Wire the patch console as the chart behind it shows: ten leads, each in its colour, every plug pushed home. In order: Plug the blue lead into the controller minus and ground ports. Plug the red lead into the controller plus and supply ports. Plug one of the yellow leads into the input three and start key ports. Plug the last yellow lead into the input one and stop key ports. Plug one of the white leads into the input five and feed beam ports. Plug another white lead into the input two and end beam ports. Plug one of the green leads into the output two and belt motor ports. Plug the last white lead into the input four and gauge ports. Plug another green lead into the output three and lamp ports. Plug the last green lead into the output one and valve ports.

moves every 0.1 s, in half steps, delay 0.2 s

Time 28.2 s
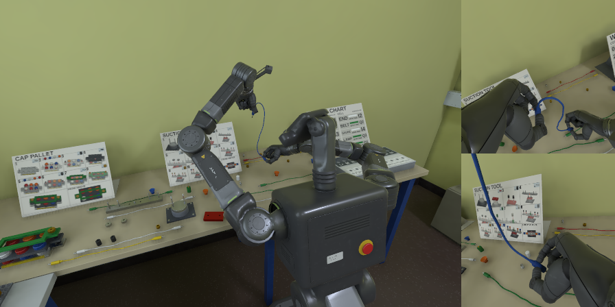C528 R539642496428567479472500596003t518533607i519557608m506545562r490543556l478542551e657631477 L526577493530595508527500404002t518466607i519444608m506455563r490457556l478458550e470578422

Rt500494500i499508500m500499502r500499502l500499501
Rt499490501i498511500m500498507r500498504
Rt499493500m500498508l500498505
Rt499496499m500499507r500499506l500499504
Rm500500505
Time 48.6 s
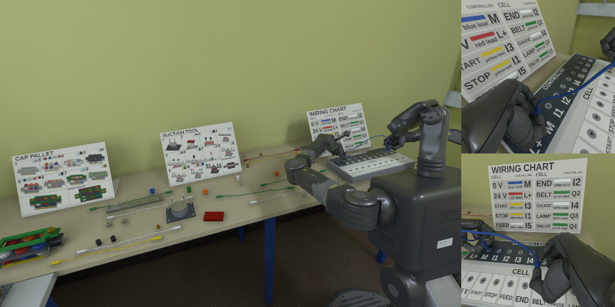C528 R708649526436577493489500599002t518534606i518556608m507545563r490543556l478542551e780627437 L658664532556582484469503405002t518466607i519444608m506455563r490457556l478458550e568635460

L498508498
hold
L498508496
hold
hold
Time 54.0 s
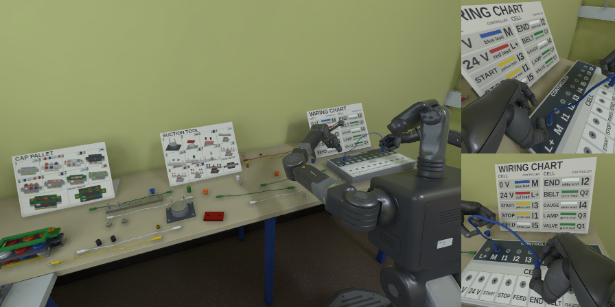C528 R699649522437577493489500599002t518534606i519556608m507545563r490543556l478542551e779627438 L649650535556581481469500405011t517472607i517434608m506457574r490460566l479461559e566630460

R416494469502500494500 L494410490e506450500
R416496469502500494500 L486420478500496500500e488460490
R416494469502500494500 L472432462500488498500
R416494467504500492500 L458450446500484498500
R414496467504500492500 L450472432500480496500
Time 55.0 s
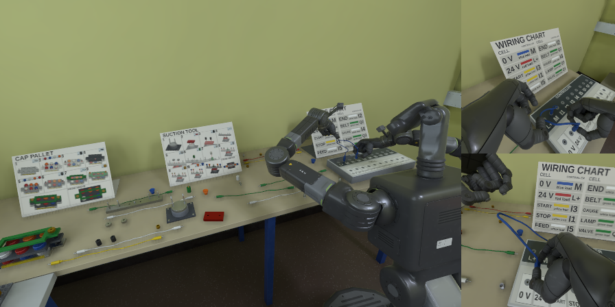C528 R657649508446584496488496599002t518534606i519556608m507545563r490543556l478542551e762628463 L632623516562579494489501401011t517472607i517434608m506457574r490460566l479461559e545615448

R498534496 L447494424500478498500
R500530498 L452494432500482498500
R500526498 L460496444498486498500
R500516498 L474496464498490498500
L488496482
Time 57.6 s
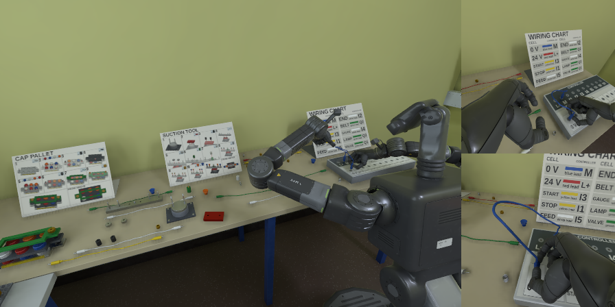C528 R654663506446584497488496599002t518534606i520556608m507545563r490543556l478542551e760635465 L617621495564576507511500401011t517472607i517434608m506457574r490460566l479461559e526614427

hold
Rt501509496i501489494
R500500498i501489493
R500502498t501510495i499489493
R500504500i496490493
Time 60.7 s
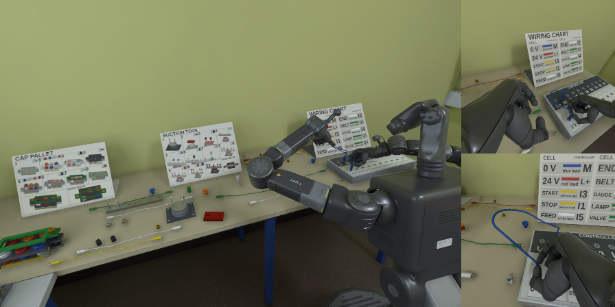C528 R654660506441580493489501599000t518536606i519555608m506544574r490540566l479539560e760635464 L617621495564576507511500401011t517472607i517434608m506457574r490460566l479461559e526614427

R500512498t500502498i501496497m500500499r500500499l500500499
R500516496t500507496i501492495m500500497r500500497l501500498
R500518498t500510495i502489494l501500497 L500498500
R500522498i502490495m500500497r500500497
R500524498m500500497r500500497l501500497
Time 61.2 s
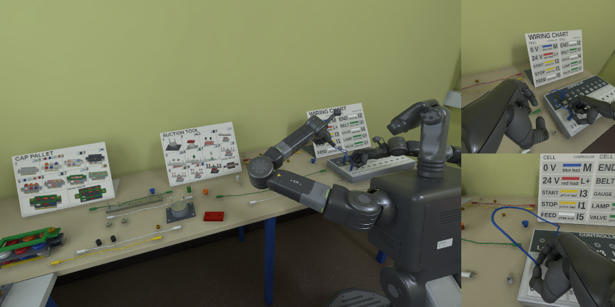C528 R654662506441580493489500599000t519535605i519554607m506544572r490540564l479539558e761634464 L617621495564576507511500401011t517472607i517434608m506457574r490460566l479461559e526614427

R500526496m500500497r500500497
R500528496
Rm500500497r500500497l500500498
hold
hold
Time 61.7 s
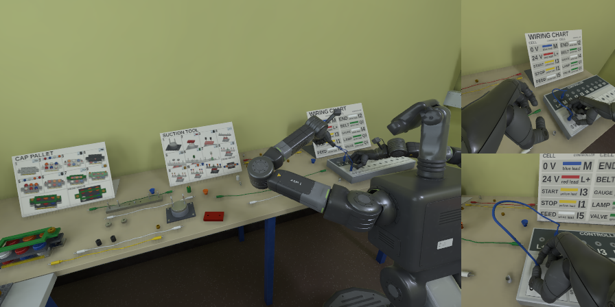C528 R654663506440580494489500599000t519535605i519554607m506544568r490540560l479539555e761635464 L617621495564576507511500401011t517472607i517434608m506457574r490460566l479461559e526614427

Rm500500497r500501498l500501498
R498518494t499509497i501492497m500500498r500501499l500501499 L500494498
R498514494t499502499i500500499m500500502r500500502l501500502 L500488496500498500500
R498510496t499496501i499508501m500500505r500501505l500499505 L500482494
R498506496t498492503i498511501r500500505 L502480492500498500500
R500498496t498491504i498512502 L502480492
R502490496t497490504m500500502r500500502l500500502 L502480492500498500500
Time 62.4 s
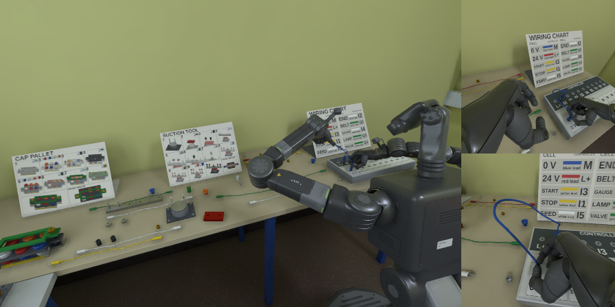C528 R654663506441580493489501599000t519535604i519557606m506544568r491540561l479539556e761635464 L617619494564576508512500401011t517472607i517434608m506457574r490460566l479461559e526612427

R508482498t499496500i500502500m500500505r500500502 L500480492
R516478498t500500499 L500480492500498500500
R524472492t500502499i500499500r500500502l500500501 L500482494500496500500
R534462484 L502482494
R542454472 L502482494
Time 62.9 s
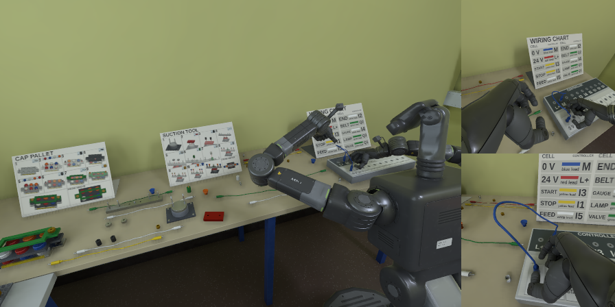C528 R655661506441581493489501599014t517526607i517567608m506544573r491540564l478539558e762634463 L617615493564576509514500401011t517472607i517434608m506457574r490460566l479461559e527610427

R548446464 L500482492500498502500
R554440458 L500482492
R562432458 L500482492500498500500
R560428460 L500482494e502484496
R550420462500498502500 L500482494502498500500e502488498
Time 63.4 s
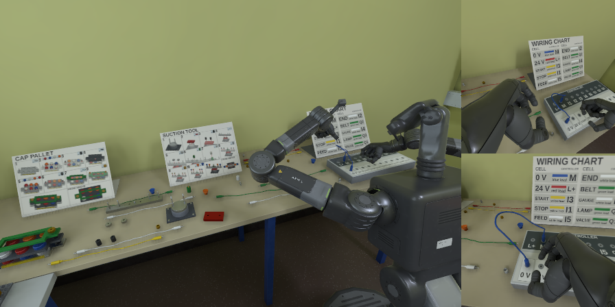C528 R667649499441580493490501599012t517528607i517566608m506544574r491540566l478539559e771628452 L617611492563577510516500401011t517472607i517434608m506457574r490460566l479461559e528608427

R516422470500496502500 L500482494e504488500
R464432486498494504500 L500484494500498500500
R422444501498492504500 L498482494
R404456507498492504500e431480596 L498484494500496500500
R402462507500494504500e425474587 L498482492
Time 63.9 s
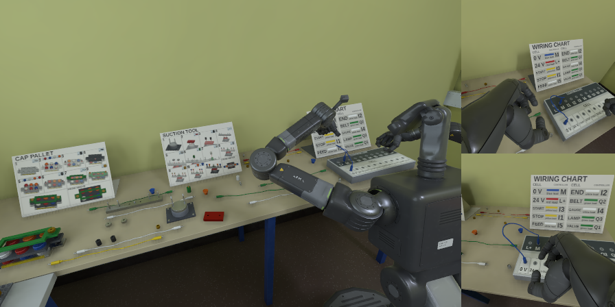C528 R673630491440579492488500599012t517528607i517566608m506544574r491540566l478539559e775622447 L618606491563577512518500402011t517472607i517434608m506457574r490460566l479461559e528604427

R402464505500494506500 L500478490500498500500
R412468505500496506500 L500480490500498500500
R426474505500496504500 L502482494
R452482502 L502486496500498500500
R478490500500498502500 L502492496
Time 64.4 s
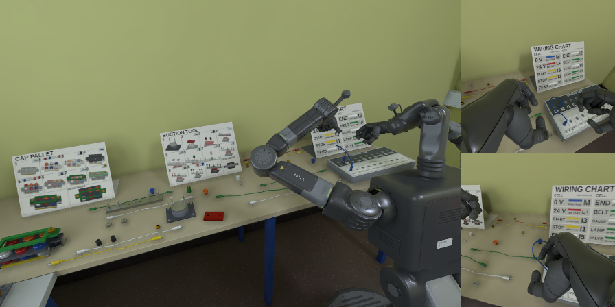C528 R648620493437577487482501598012t517528607i517566608m506544574r491540566l478539559e755616469 L617602489563577513520500402011t517472607i517434608m506457574r490460566l479461559e529602427

L502496496
hold
hold
B503500501
B511501502
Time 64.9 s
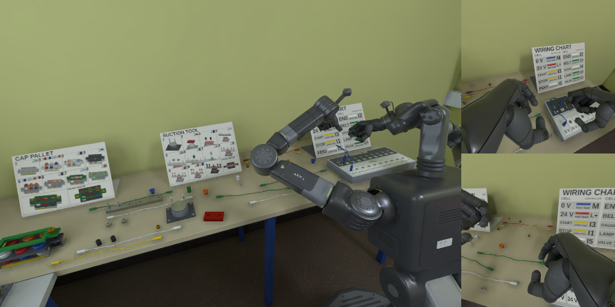C528 R642618494436576486480501598012t517528607i517566608m506544574r491540566l478539559e749615473 L617600489563577513521500402011t517472607i517434608m506457574r490460566l479461559e529601427

B523502505
R498502506 B534502507
B544503510
B550504511
B555504512
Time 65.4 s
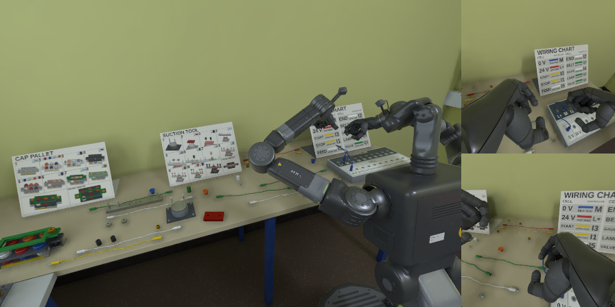C528 R638617501436576486479500598012t517528607i517566608m506544574r491540566l478539559e746615483 L614600496562577515522500402011t517472607i517434608m506457574r490460566l479461559e526601434

B556504512
B554504512
B550503511
B544503509
B534502507
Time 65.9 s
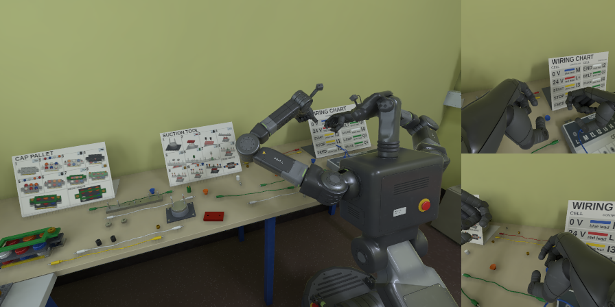C528 R623618531437576482474501597012t517528607i517566608m506544574r491540566l478539559e730615520 L599600525562577517527500404011t517472607i517434608m506457574r490460566l479461559e514601459

B523502505
B510501503
hold
hold
hold
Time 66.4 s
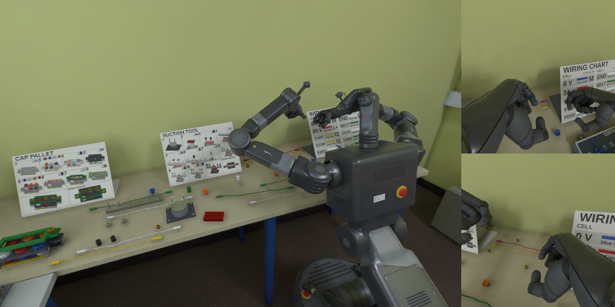C528 R616618543438576481472501596012t517528607i517566608m506544574r491540566l478539559e725615531 L592600537562577518528500404011t517472607i517434608m506457574r490460566l479461559e510600467

hold
L498502504
hold
hold
R508496496t500497500i500502500 L484510502496496506500t500502500i500498500
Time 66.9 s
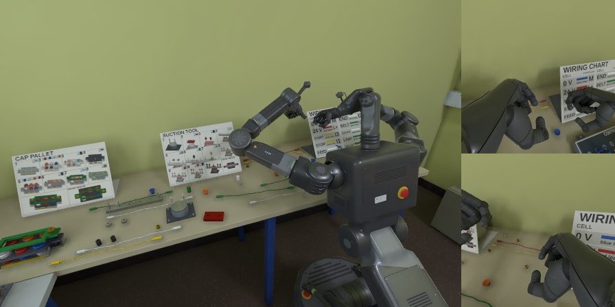C528 R616618543438576481472501596012t517528607i517566608m506544574r491540566l478539559e725615531 L592601536562577518529500404011t517472607i517434608m506457574r490460566l479461559e510601467

R518494498t500495500i500504500 L466526512490490514500t499505500i499496500
R526492498 L448540520486486520500
R530490498 L440548524482484524500
R532490496 L434550524482482526500i500499500
R534490496 L432552524482482526500
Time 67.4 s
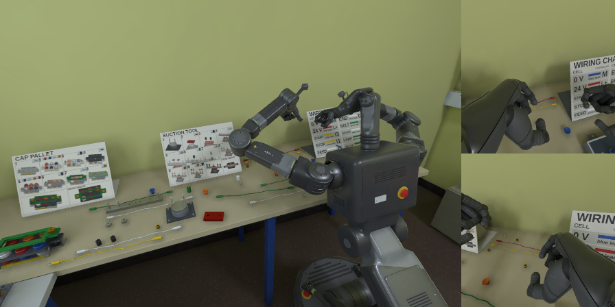C528 R619617543438576481472501596018t517524607i517569608m506544574r491540566l478539559e728615529 L586606539554583517534497406017t517476607i517431608m506457574r490460566l479461559e510601467

R534490496 L432552524482482526500
R532490496 L434552526480482526500
R532490496 L434552526480482526500e512494518
R532488496 L432552526482482528500
R532488496 L432552526482482528500
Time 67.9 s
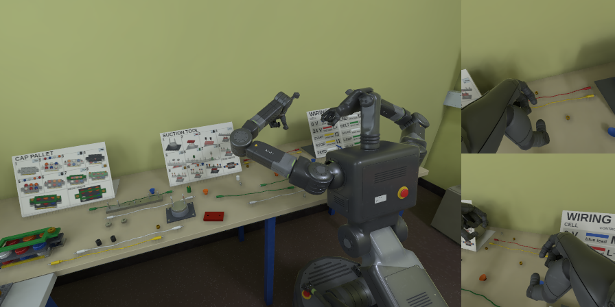C528 R628615542438576481472501596019t517523607i517570608m506544574r491540566l478539559e735616525 L567620546531595508550491414018t516477607i517430608m506456574r490460566l479461559e511601469

R532488496 L434554526482482526500
R532490496 L434554526482482526500
R532490496 L432554526482482526500
R532490496502498498500 L434554526482482526500
R532490496 L434554526482482526500e526506536
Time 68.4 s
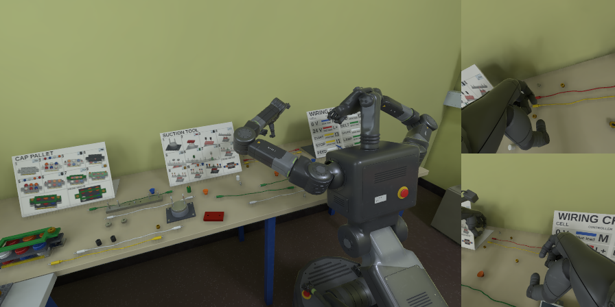C528 R636612541438576481472501596019t517523607i517570608m506544574r491540566l478539559e741617519 L548635553507600495565491425018t516477607i517430608m506456574r490460566l479461559e514602475

R532490496 L432554526482482528500
R532490498 L432556526484482526500
R530490496 L434558526486486520500
R530488496 L438556524492492514500
R532488496 L442554520496496508500
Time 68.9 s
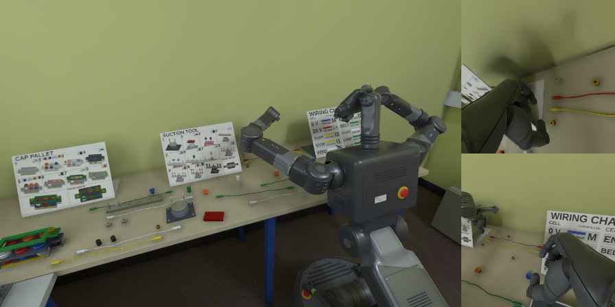C528 R645610541438577481471500596019t517523607i517570608m506544574r491540566l478539559e747617513 L530650560486596477578497438018t516477607i517430608m506456574r490460566l479461559e521605484

R530488496 L448552516500498504500
R526490496 L456544514
R520494496 L466532510
L480516504
R502496496 L492504500
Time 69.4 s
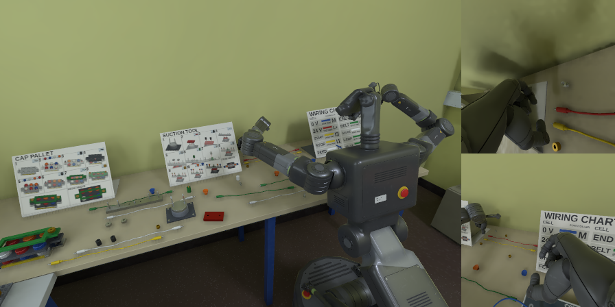C528 R653608540438576481471500596019t517523607i517570608m506544574r491540566l478539559e752618508 L515664566480594472581500442018t516477607i517430608m506456574r490460566l479461559e523613488

hold
hold
R500498498
hold
L504506498500496500500t501495500i501505500e508498508
L510518498500488500500t500497499i500503499
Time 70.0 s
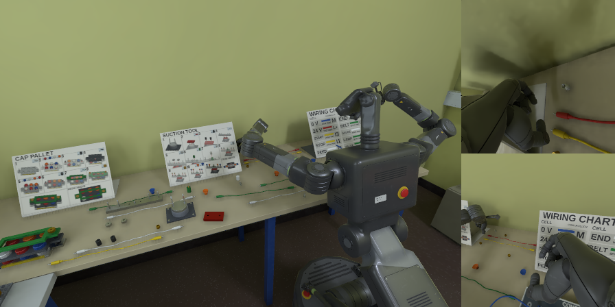C528 R654608540438577481471500596019t517523607i517570608m506544574r491540566l478539559e752618507 L513667567480594473581500442018t516477607i517430608m506456574r490460566l479461559e523614488

L518532500498480500500t500498500i500502500
L522544500498476500500t500501499i500501499
L518544500500480500500t501497499i501505499m500500498r500500499l500499499
L510538498t501498500i500502500m500500501r500500501l500500501
L502526496500496500500t500498499i500503499m500500499r499500500l500499500
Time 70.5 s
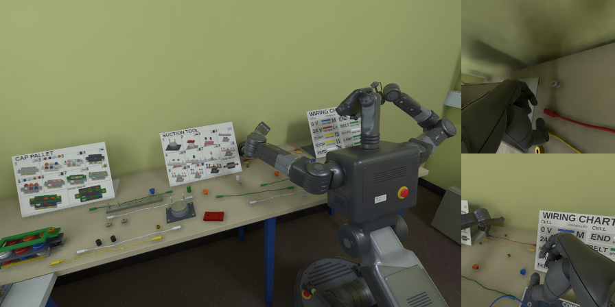C528 R654608540438577481471500596019t517523607i517570608m506544574r491540566l478539559e752618507 L517675567484594469589499454014t517474606i517433607m506457574r490460566l479461559e527617492

L500518496t500500501i500499501m500500501r500500501l500500501
L500512498i500499501
L500508498
L500506498
hold
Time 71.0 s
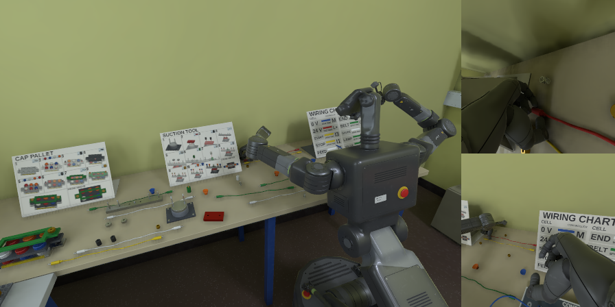C528 R654608540438577481471500596019t517523607i517570608m506544574r491540566l478539559e752618507 L517680567485594469590500457011t517472606i518435607m506457574r490460566l479461560e529621494

hold
L498502498t500495500i500504501
L498500498
L500500498i500504501
Lt500497500i500505500
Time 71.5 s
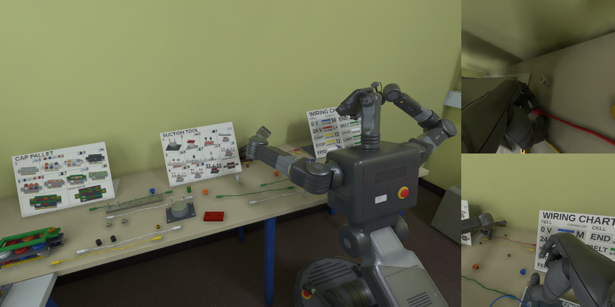C528 R654608540438576481471500596019t517523607i517570608m506544574r491540566l478539559e752618507 L517680567485594469590500457008t517470607i518436607m506457574r490460566l479461560e529622494

hold
Lt500498500i500505500
Lt500501499i500501500
Lt501499498i501502499m500500498r500500498l500500498
Lt501498498i501503498m500500497r500500497l501500497
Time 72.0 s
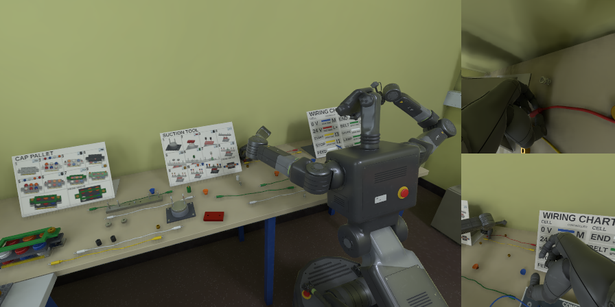C528 R654608540438577481471500596019t517523607i517570608m506544574r491540566l478539559e752618507 L517680567485594469590500457002t517466607i518441608m506457574r490460566l479461560e529622494

Lt501496498i501504498m500500497
Li500504499m500500497r500500497l501499497
Lm500500497r500500497
Lm500500497l500500498
Li501504499m500500497r500500497l500500498
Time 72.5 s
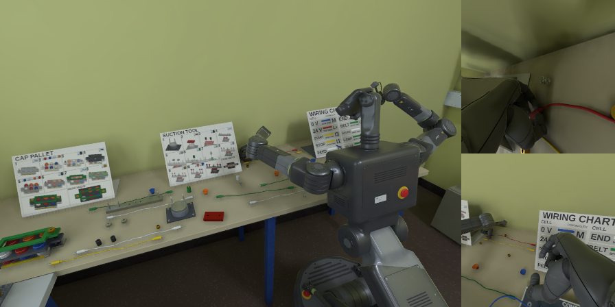C528 R654608540438577481471500596019t517523607i517570608m506544574r491540566l478539559e752618507 L517680567485594469590500457001t518466605i519442607m506457570r490460562l479460556e529622494

Lt500497500m500500497l500500498
L502494494m500500497r500500497l500499498
L504490492
L508482488500502500500m500499498r499499498l500499498
L514478484500508500500t499498500i500503499m500499499r499498499l500499499
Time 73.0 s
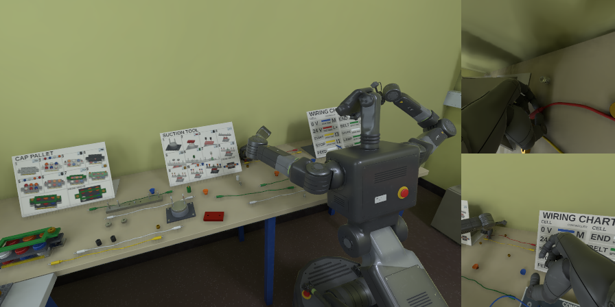C528 R654608540438577481471500596019t517523607i517570608m506544574r491540566l478539559e752618507 L518680566485594469590500457001t518465606i519442608m506457565r491460558l479460553e529621494

L520482480500520500500m500499501r499498501l500500501e476480478
Re502496496 L526492476500530500500m500500503r500499502e470482470
L528498472500534500500t500498499r500500502l500501502e466488466
L530498472500536500500e468490466
L530500470500536500500
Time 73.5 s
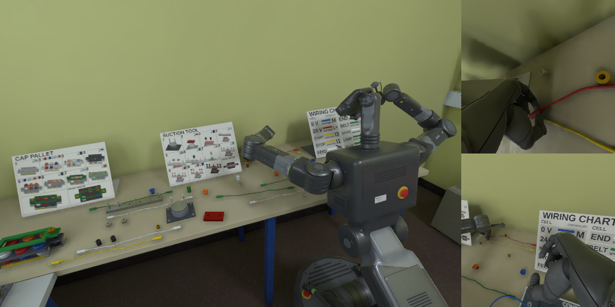C528 R654608540438576481471500596019t517523607i517570608m506544574r491540566l478539559e752618506 L523677562480594472582500443001t517466607i518442608m506456566r490458559l478459553e524618489

L530496472500536498500
L528498472500536498500
L528498472500536500500
L526502474500534500500
L524504478500528498500
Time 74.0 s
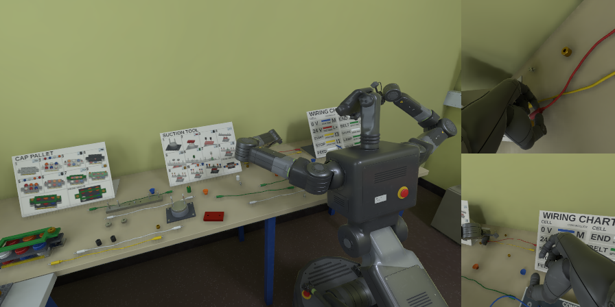C528 R654608540438576481471500596019t517523607i517570608m506544574r491540566l478539559e753618506 L530677555472594480558500419001t517466606i518442608m506456567r490458559l478460554e515616480

L514510486500518498500
L504514494500506500500
L500514498
L500510498
hold
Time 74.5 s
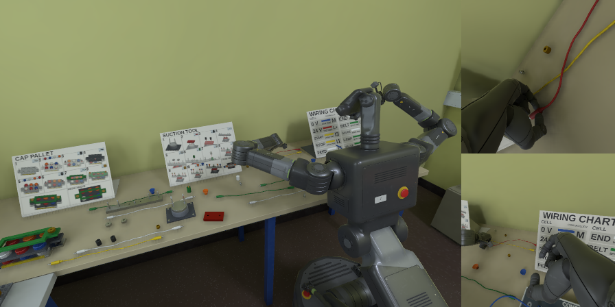C528 R654608540438577481471500596019t517523607i517570608m506544574r491540566l478539559e752618506 L534680552469594485544500410001t517466606i518442608m506456567r490458559l478460554e511617475

hold
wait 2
Lt500499500i500501500
Lt500501500i500499500
Lt500502500i500498500
Lt500502500i500498500
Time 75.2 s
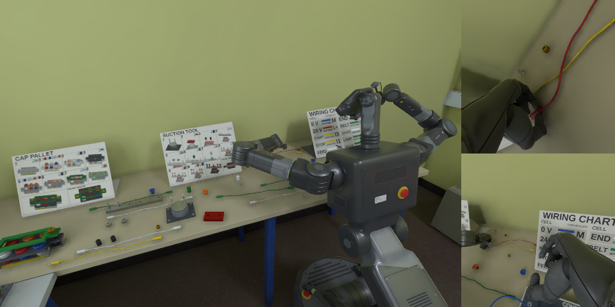C528 R654608540438577481471500596019t517523607i517570608m506544574r491540566l478539559e752618506 L534680552469594485544500410001t517466606i518442608m506456567r490458559l478460554e511617475

Lt500503500i499497500
Lt500506501i499492500m500500501r500500501l500500501
Lt500507502i499491501m500500502r500501503l501501502
Lt500506501i499492501m500500502r500501505l501501504
Lt500504500i499495501m500500505r500501505l501501504
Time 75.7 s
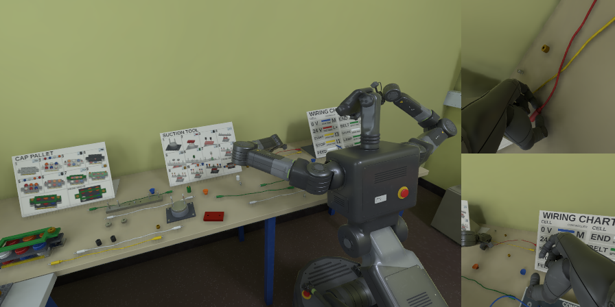C528 R654608540438577481471500596019t517523607i517570608m506544574r491540566l478539559e752618506 L534681551469594485544500410007t517470606i518439607m506456567r490458560l478460554e511618475

Lm500501505r500501503
Lt500499499i499500500m500501505r500500502l500500502
Lt500495499i500504499m500500501r500500499l500500499
L498494498t500494498i501505498m500500497r500500497l501500497
L498488498i501505499r500500497e502488500
